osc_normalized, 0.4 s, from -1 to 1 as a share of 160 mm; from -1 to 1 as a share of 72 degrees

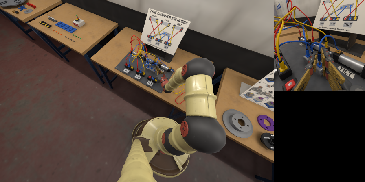R 671 116 96, 89 41 -21, 42 -91 1, 12. Base. Camera 37 203 855, 41 7 -91, 18 -98 0

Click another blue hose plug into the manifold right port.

[0.002, 0.002, -0.004, 0.000, 0.000, 0.000, 1.00, 0.000, 0.000, 0.000]
